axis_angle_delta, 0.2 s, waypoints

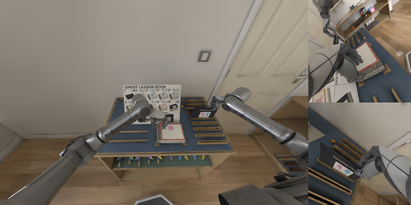R 576 -557 922, 0 0 -100, 98 -18 0, 0, tips 17 43 134, 24 58 135, 6 58 135, -11 58 131. L 519 -133 900, 1 0 -100, 16 99 0, 33, tips 15 -26 134, 26 -75 135, 7 -76 135, -11 -44 71. Base. Head -12 41. Camera 137 -20 1464, 73 -15 -67, -20 -98 0

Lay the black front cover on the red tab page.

right position: 0.0 0.0 0.6; rotation: 0.23 -0.33 -0.91 0.2; thumb: 0.3 2.5 -1.1; index: -0.2 -1.2 -0.5; middle: 0.0 -0.9 -0.4; ring: 0.1 -0.3 -0.1
left position: 0.0 0.2 0.2; rotation: 0.22 -0.93 -0.30 1.9; gripper: 3.6; thumb: -0.1 0.2 0.0; index: 0.0 -0.1 0.0; middle: 0.0 -0.2 0.0; ring: 0.0 0.0 0.0
base: 0.0 0.0 0.0
